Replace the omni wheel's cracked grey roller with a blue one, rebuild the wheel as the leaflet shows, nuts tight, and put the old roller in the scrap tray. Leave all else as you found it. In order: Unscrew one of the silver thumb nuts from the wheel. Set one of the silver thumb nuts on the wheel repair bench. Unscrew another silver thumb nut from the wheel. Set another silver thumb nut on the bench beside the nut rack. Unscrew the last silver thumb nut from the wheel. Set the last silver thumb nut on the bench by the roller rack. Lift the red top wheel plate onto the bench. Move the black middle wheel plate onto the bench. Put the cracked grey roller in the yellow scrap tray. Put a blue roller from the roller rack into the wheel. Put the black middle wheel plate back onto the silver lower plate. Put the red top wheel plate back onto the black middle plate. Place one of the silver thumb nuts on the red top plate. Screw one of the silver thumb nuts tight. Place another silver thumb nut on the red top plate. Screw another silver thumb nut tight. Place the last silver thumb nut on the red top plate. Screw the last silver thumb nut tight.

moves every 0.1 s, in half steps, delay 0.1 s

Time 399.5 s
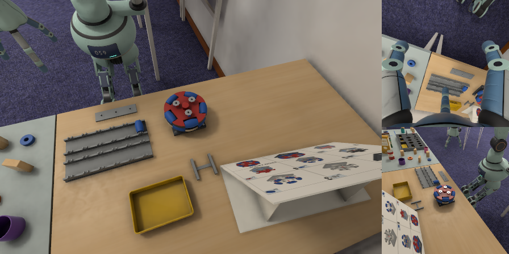C560 R384595371500600499599500517142t500418647i571541647m429541647e390496450

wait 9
R500500500500508500500t500501500i499500500m501500500
R500500500500548500500t500512500i490494500m510494500
R500500500500584500500
R500500500500564500500t500510499i491495499m509495499
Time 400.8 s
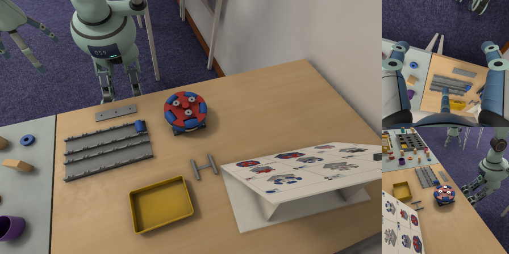C560 R384595371500600499600500502141t500422647i568539647m432539647e390496450

Rt500507499i491495499m509495499
R500500500500504500500t500506500i490495500m510495500
Rt500505500i490494500m510494500
Rt500506500i489494500m511494500
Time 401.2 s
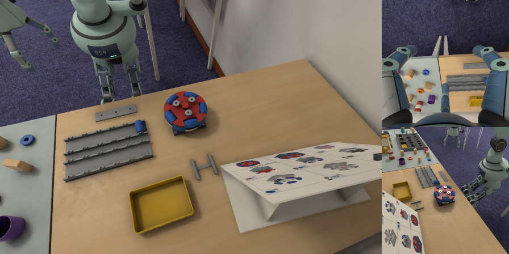C560 R384595371500600499596500474112t500434646i555532646m445532646e390496450

Rt500507500i490494500m510494500
Rt500508500i490494500m510494500 B506503500
Rt500508500i490494500m510494500 B517509500
Rt500509500i490494500m510494500 B530516500
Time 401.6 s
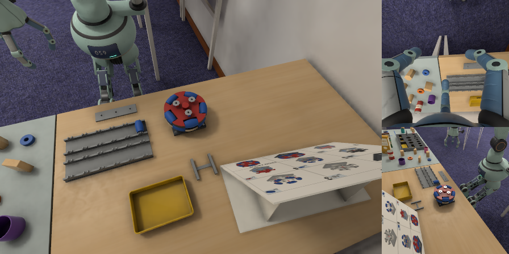C560 R384595371500600499596500474085t500444647i541524647m459524647e392496448

Rt500509500i490494500m510494500 B541522500
Rt500511500i490494500m510494500 B549526501
Rt500512500i489494500m510494500 B551527501
Rt500512500i489494500m511494500 B548525501
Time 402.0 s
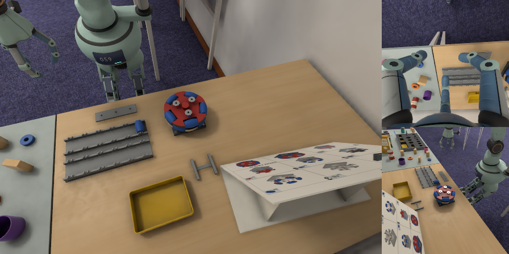C560 R395595356500600499597500474062t500454647i531518647m469518647e402496435

Rt500512500i489494500m511494500 B540521500
Rt500512500i489494500m511494500 B528515500
Rt500512500i495497500m505497500 B515508500
Rt500512500i495497500m505497500
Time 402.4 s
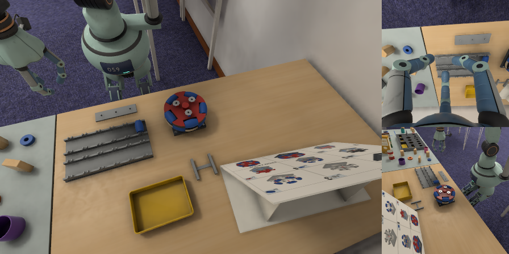C560 R408595340499600499597500474033t500469647i518511647m482511647e414496419

Rt500512500
Rt500511495i482489491m518490491
Rt500504500i499499500m502499500
Rt500512494i485491490m515491490
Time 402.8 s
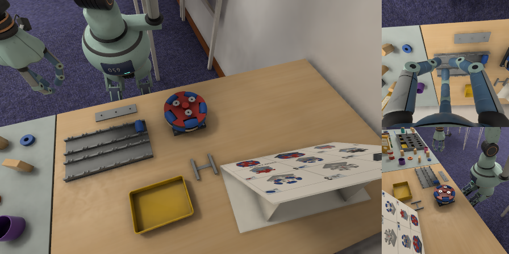C560 R408595340500600499597500474012t500484646i511506646m489507646e415496419

Rt500521488i477487480m523487480
Rt500497502i506504503m494504503
hold
Ri508506504m492505504
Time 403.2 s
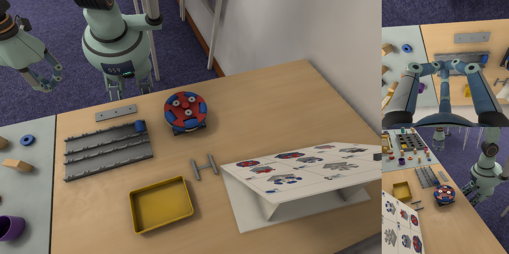C560 R408595340500600499597500474000t500491643i506502642m494502642e415496419

hold
R523498502500528500500i501501501m498501501
R557496504500570500500
R580498507500596500500
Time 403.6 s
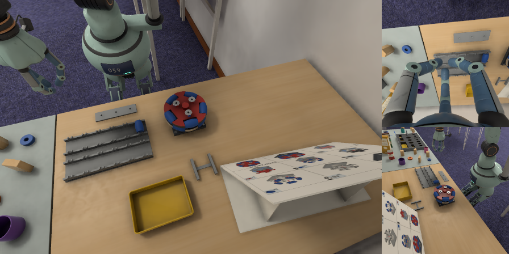C560 R410595340500600499594500466014t500485646i513508646m487507646e415496419

R588500507500606500500
R586500506500606500500
R588502507500608498500
R588504507500610498500
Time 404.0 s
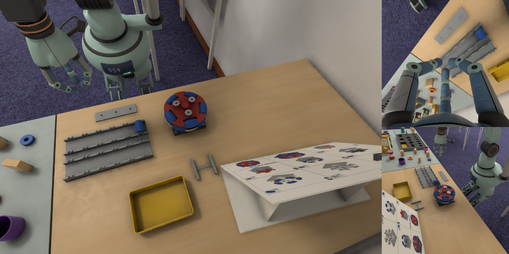C560 R431595341499600499536500407015t500485646i513508647m486508647e418496419

R586504507500608498500
R588506507500608498500
R588508507500610498500
R588508507500608498500
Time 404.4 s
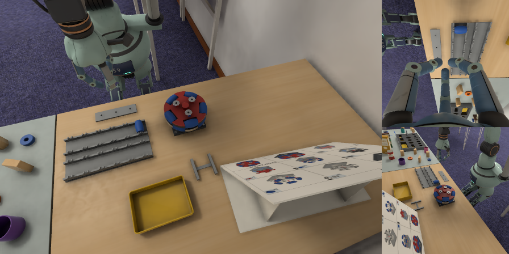C560 R447596343499600499468499405015t500485646i513508647m486508647e421497417

R588510507500608498500
R588510507500610498500
R588514507500610500500
R588518505500608500500
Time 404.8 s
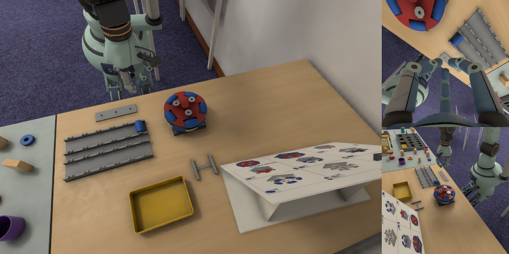C560 R466597344499600500409499458015t500485646i513507647m486508647e426499413

R588522505500608498500
R580532507500600498500
R567544506500584498500
R544538503500556500500
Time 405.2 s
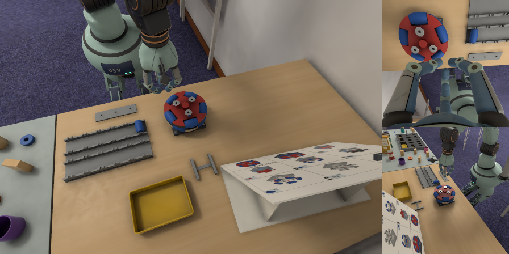C560 R485603346499600500406499535015t500485646i513507647m486508647e435504407

R519520501500526500500
hold
hold
hold
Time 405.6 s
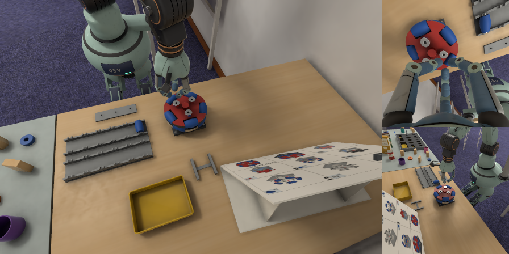C560 R491608346500600500418499557015t500485646i513507647m486508647e439507404

hold
R502520500
R504540501
R506548500500498500500
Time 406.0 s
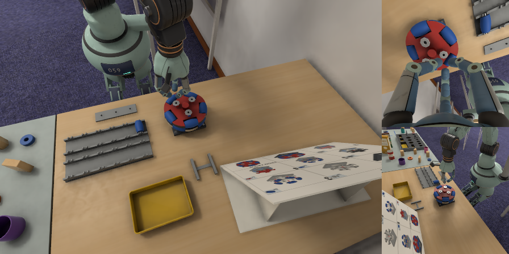C560 R491609346500600500418500557015t500485646i513507647m486508647e440507404

R506546499
R502536500
R500526500500490500500
R500510500500450498500
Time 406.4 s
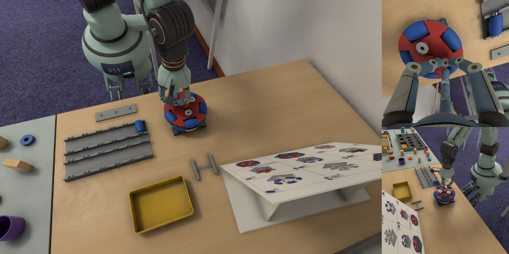C560 R492619346500600501417499556015t500485646i513507647m486508647e443510400

R500506500500406498500
R500506500500384498500m501500500
R500504500500378500500t500501500i501498500
R500504500500378500500
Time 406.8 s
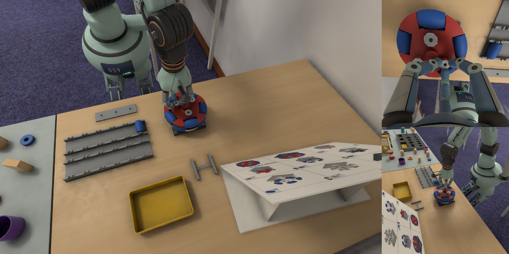C560 R492620346500600500400500490015t500484647i512509647m486507647e443510400

R500504500500378500500i502498500
R500504500502378500500m502500500
R500504500502378500500
R500504500501378498500i501498500
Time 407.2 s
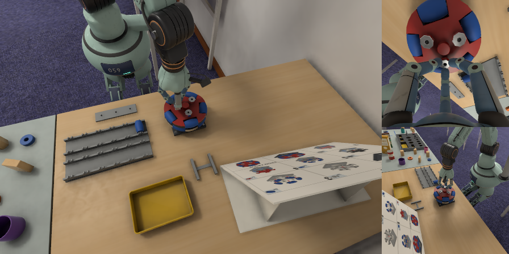C560 R492620346500600500436500423015t500484647i513508647m486508647e443510400

R500504500500380498500t500502500m502500499
R500504500500378500500
R500504500500376500500i501498500
R500504500502378500500
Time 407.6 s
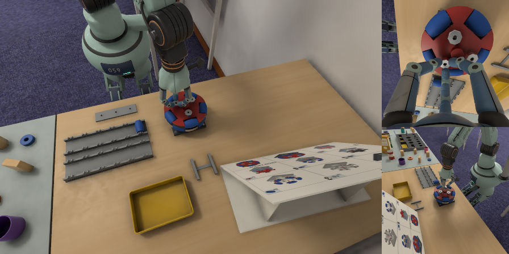C560 R492620346500600500521499402015t500485647i513508647m487508647e443510400

R500504500502380500500t500502499
R500504500500378500500
R500504500500378500500m501499499
R500504500500378500500i500497499
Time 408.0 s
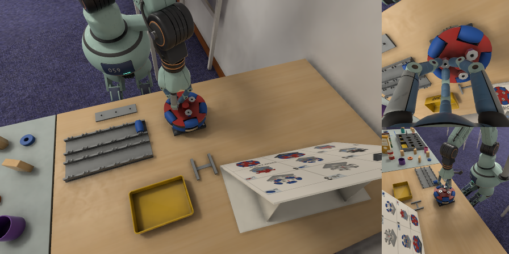C560 R492620346500600500590500455015t500485647i514508647m487509647e443510400

R500504500500378500500m501498499
R500504500500380500500i499497500m501498500
R500504500502378500500
R500504500502378500500m501498500
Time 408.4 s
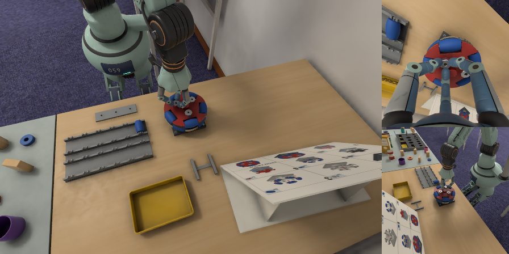C560 R492620346500600500591500542015t500485647i514508646m487508646e443510400

R500504498500380498500m501498500
R500504498500378498500
R500504498500378500500
R500504498500380500500
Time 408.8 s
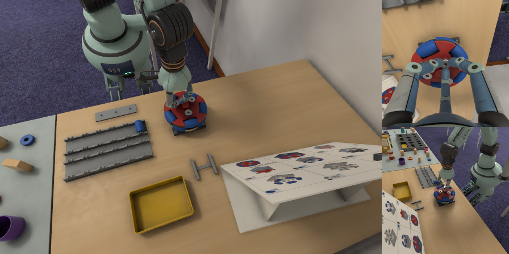C560 R492619346500600500523500597015t500485647i513508647m487508647e443510400

R500504500500388500500i499496499m502498499
R500496500500426500500
R500490500500480500500t500499499i501498499m500499499
R500490500500544500500
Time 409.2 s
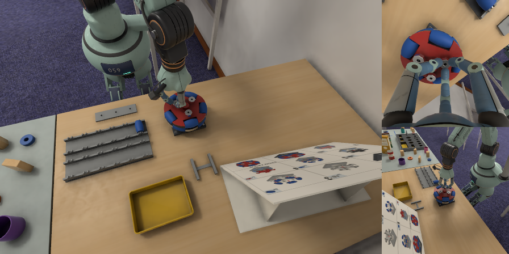C560 R492619346500600500451500587014t500485647i514506647m486507647e443510400

R500494500500594500500t500497500i501502500m498501500
R500500498500616500500i501503501
R500500498500622500500t500499501m499502501
R500500500500622502500
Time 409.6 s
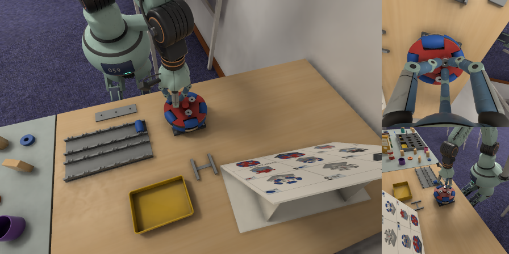C560 R492618346500600500504500600016t500483646i514507646m486507646e442510401

R500500500500620502500i499500500m501500500
R502500500500620502500t500505498i493496497m507496497
R500500500498620500500t500501499i499499499m501499499
R500500500498620500500t500506498i493496497m507496497
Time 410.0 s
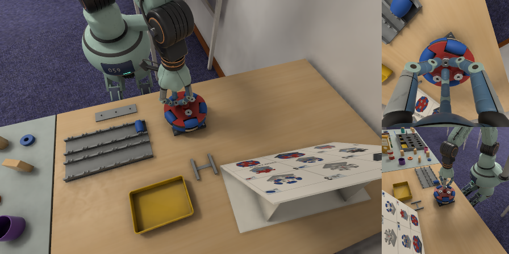C560 R492618346500600500581500558015t500484646i513507646m487507646e442510401

R500500500500620500500t500499501i502502501m498501501
R500500500500620502500
R500500500500622502500i504502502
R500500500500620500500
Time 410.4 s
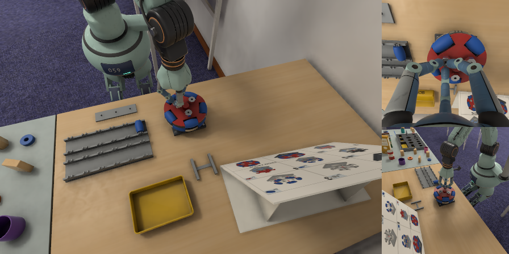C560 R492618346500600500592500462012t500485646i511507646m488507646e443510401

R500500500500618500500
R500500500500620500500
R500500500500622500500
R500500500499620502500
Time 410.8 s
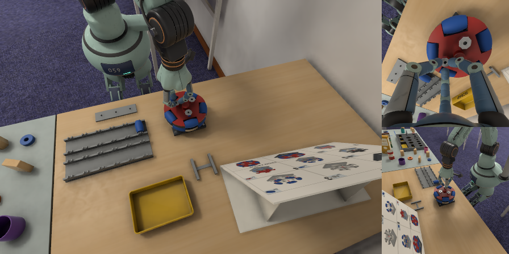C560 R492618346500600500529500404014t500485646i513507647m487507646e442510401

R500500500499622502500
R500500500500620500500
R500500500500622500500
R500500500500620500500
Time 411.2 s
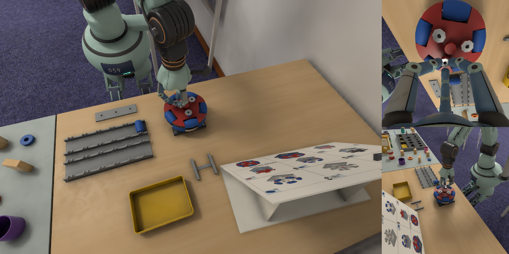C560 R492618346500600500452500412014t500485646i513507647m487507646e442510401

R500500500498618500500
R500500500499620502500
R500500500500622502500
R500500500500620500500
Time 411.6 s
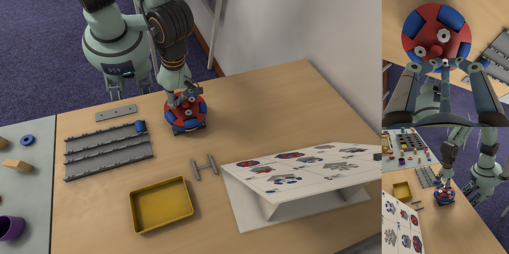C560 R492618346500600500401500483014t500485646i513507647m487507646e442510401

R500500500498612500500
R500500500500570500500
R500500500500526500500
hold
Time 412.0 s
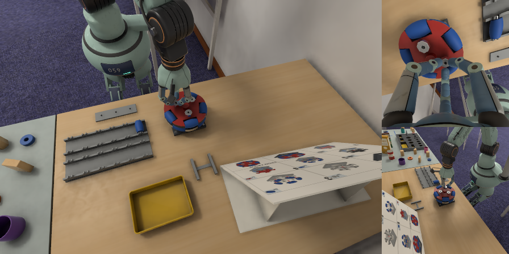C560 R492618346500600500417500556014t500485646i513507647m487507646e442510401

hold
R500508502
R500516502500490500500
R500514500500450500500
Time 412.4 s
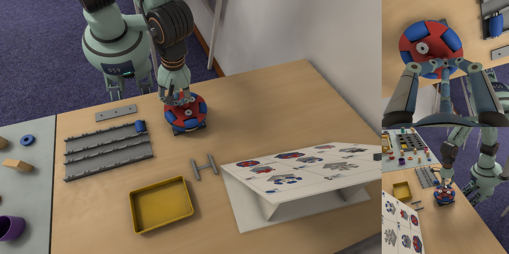C560 R492618346500600500417500557014t500485646i513507647m487507646e442510401

R498508500500406500500
R500506498500384500500
R500506498500380500500m499503502
R500506500502378500500t500501500
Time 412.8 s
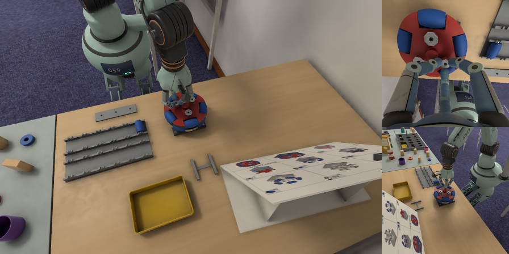C560 R492619347500600500400500502014t500484647i513508647m487506645e443510400

R500506500502378500500
R500506500500380498500m500503501
R500506500500378498500
R500506500502378500500m501501500
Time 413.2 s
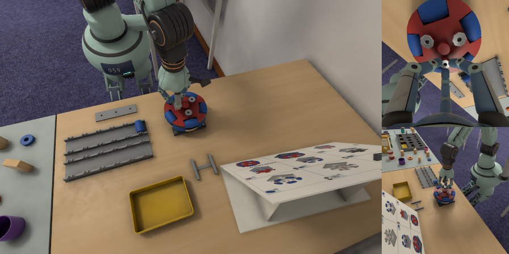C560 R492619346500600499445500417015t500485647i512509646m486509647e443510400

R500506500502378500500t500501500i501498500m501500500
R500506500500378500500m501499500
R498504500500378500500
R500504500500378500500i502497501
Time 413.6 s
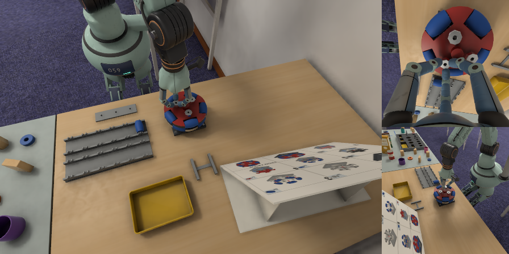C560 R492619346500600500520500402016t500485647i512509646m486509647e443510400

R500506500502378500500t500501500m501498500
R500506500502376500500m501498499
R498506500500378500500i501497500
R498506500500378500500m502498499
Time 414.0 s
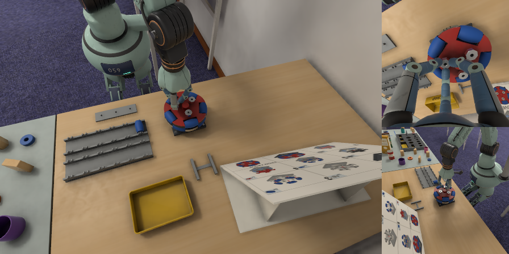C560 R492619346500600500589500455016t500485647i513508647m486509648e443510400

R498506500500376500500m502497499
R500506500500378500500i501496500
R500506500500380500500t500501499m502497498
R498506500502380500500m502497498
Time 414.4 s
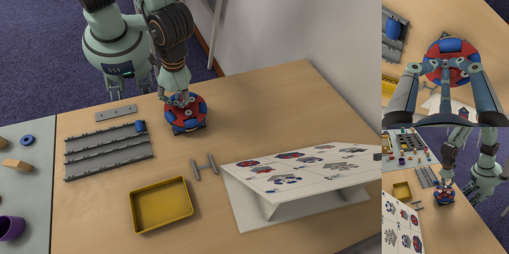C560 R492619346500600500590500543015t500485647i513508647m486509647e443510400

R498506500502376500500t500502499
R500504500500378500500
R500504500500378498500i498498499
R500504500500380498500i498499499
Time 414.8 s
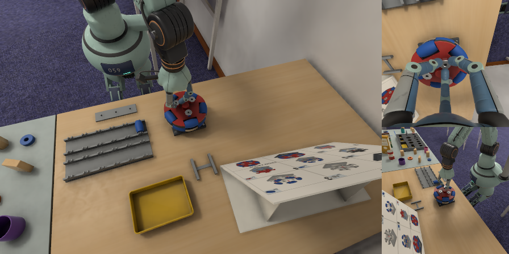C560 R492619346500600500522500597016t500485646i515506647m486508647e443510400

R500502500500386500500i497500499m504498499
R500496500500428500500
R500490500500480500500t500499500i499501499m502499498
R500492500500544500500i499502499
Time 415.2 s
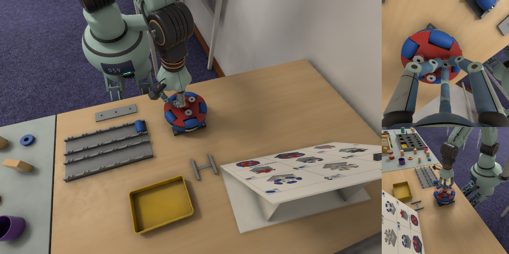C560 R492619346500600500451500587015t500485646i514506647m486507647e443510401

R500496500500594500500t500498500i501502500m499501500
R500500500500616502500i501502500m497502501
R500500500500620502500t500499500
R500500500500622500500m498502501
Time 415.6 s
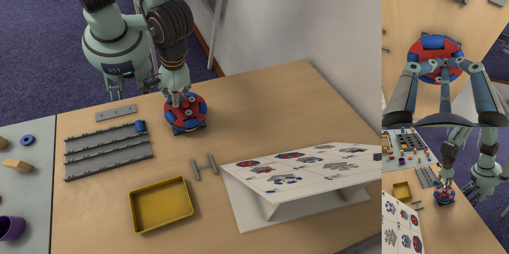C560 R492618346500600500504500600015t500484646i514508646m487507646e442510401

R500500500500622500500
R500500500500620502500t500506497i492495496m508496496
R500500500500620502500t500502500i499499500m502499500
R500500500498620500500t500508497i490494495m510494495
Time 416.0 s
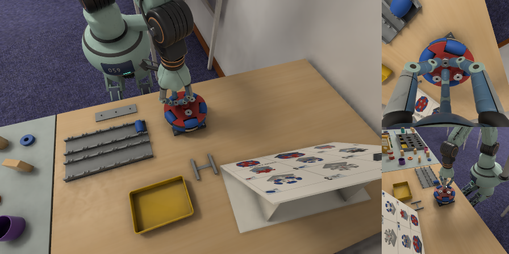C560 R492618346500600500581500558015t500484646i513507646m487508646e442510401

R500500500498620500500t500515492i482490488m518489488
R500500500500620500500t500502499i497499499m503498499
R500500500500620500500t500493503i507505504m493504504
R500500500500620502500
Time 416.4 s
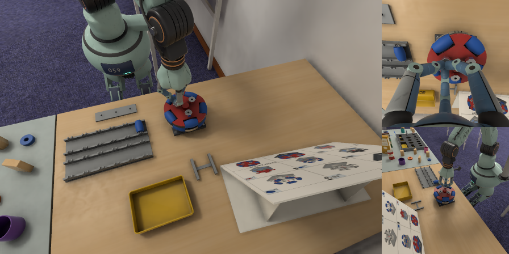C560 R492618346500600500596500473000t500492643i506503642m494503642e442509401

R500500500500622502500m495504503
R500500500500620500500t500499501
R500500500500620500500i501500501
R500500500500620500500
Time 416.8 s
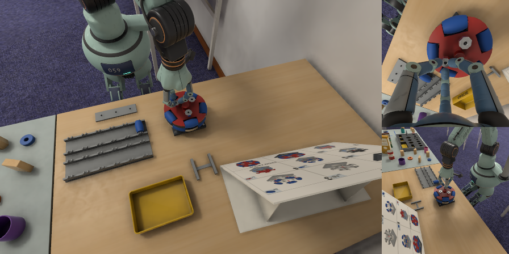C560 R492618346500600500528500404014t500485646i513508646m487507646e442510401

R500500500498620500500
R500500500498620500500
R500500500500622500500
R500500500500620500500
